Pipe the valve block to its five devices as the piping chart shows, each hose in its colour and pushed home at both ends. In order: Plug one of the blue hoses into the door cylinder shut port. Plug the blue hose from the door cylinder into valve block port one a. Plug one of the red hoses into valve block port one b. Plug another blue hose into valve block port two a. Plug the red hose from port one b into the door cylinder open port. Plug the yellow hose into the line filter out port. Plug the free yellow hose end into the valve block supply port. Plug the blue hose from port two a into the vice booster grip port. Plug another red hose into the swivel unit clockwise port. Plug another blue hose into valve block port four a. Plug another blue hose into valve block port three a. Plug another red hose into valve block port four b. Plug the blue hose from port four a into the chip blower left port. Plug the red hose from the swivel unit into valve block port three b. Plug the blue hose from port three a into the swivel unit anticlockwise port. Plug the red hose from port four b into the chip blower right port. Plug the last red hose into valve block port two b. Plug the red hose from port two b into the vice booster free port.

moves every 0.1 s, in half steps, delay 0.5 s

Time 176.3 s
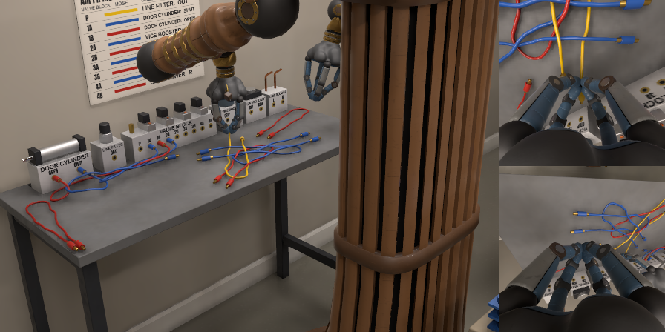C524 R550655749471595487404472504000t500491679i509500680m500510680r491500680e664608717 L477677738500600500436500423002t500510679i513497679m503488674r489501674e440595641

R465512477 L493498488502496501500
R450520464499500502500 L490498484502494501500
R439526454 L486498483502492501500
R431530452498498501500 L487496481504490499500
R426532453 L487498481504490499500
R425532457499500502500e445526517 L486498483502492501500
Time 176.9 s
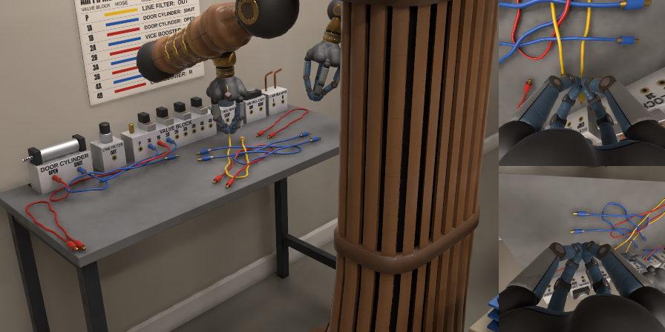C524 R548656748471595487404472504000t500491679i509500680m500510680r491500680e662610718 L476677738500600500437500422002t500510679i513497679m503488674r489501674e438594640

R427534457499500504500 L489498486502494501500
R430534456 L493496489
R433534453499500502500 L497496491502498501500
R447538461
R462544472499500502500
